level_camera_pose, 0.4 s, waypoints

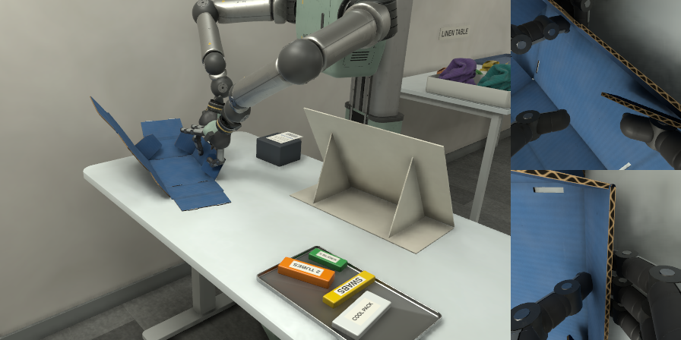R -168 572 1533, -27 95 -15, 84 30 46, 0, tips 0 -10 144, 23 7 146, 0 5 147, -23 4 146. L -158 540 1420, -48 77 42, 57 64 -51, 39, tips 0 29 129, 23 -102 130, 0 -28 131, -23 -101 130. Base. Camera 1361, 1 38 92, 100 -2 0
R458643633473595485584530546000t500500500i500500500m500500500r500500500 L461635605452577542557564449039t500500500i500500500m500500500r500500500 B500500500

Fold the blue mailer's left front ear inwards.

R458643633473595485583531546000t500514494i500493497m500491496r500492496 L461635605452577542557564449040t500501500i500497497r500498498 B499500500
